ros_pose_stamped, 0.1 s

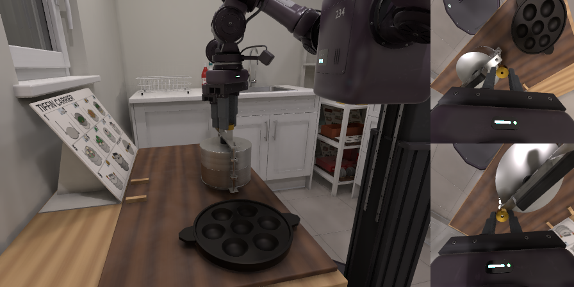R 421 -88 944, 0 0 -100, 51 86 0, 27. L 401 92 985, 0 0 -100, 55 83 0, 27. Base. Camera 428 645 1115, 1 -95 -31, -100 0 -2
right_pose: {position: {x: 0.4210, y: -0.0878, z: 0.9444}, orientation: {x: -0.266, y: -0.964, z: 0.000, w: 0.001}}
right_gripper: {position: 0.0268}
left_pose: {position: {x: 0.4007, y: 0.0922, z: 0.9855}, orientation: {x: 0.288, y: 0.958, z: 0.002, w: 0.002}}
left_gripper: {position: 0.0274}
base: {forward: 0.0000, left: 0.0000, turn_left: 0.000}

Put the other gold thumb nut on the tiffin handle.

right_pose: {position: {x: 0.4218, y: -0.0879, z: 0.9448}, orientation: {x: -0.266, y: -0.964, z: 0.000, w: 0.001}}
right_gripper: {position: 0.0214}
left_pose: {position: {x: 0.3852, y: 0.0866, z: 0.9964}, orientation: {x: 0.245, y: 0.969, z: -0.001, w: -0.002}}
left_gripper: {position: 0.0215}
base: {forward: -0.0001, left: 0.0001, turn_left: 0.000}
